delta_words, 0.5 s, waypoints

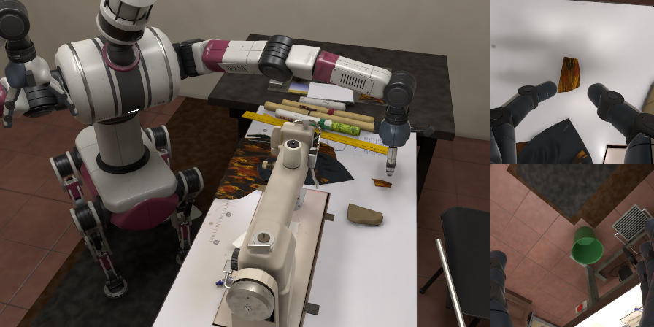R -492 616 975, 0 100 0, 87 0 49, 126, tips 0 -75 145, 23 74 147, 0 74 147, -23 74 147. L 399 814 1028, 8 100 -3, -29 0 -96, 29, tips 0 24 145, 23 -99 133, 0 -23 146, -23 -102 129. Camera 1649, 0 62 79, 100 0 0

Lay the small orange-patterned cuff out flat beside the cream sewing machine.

R right 0t500500500i500500500m500500500r500500500 L left 10 down 39 away 4 tipaway 1 cw 6 tipleft 4 open 1t500501500i500496496m500500500r500500500
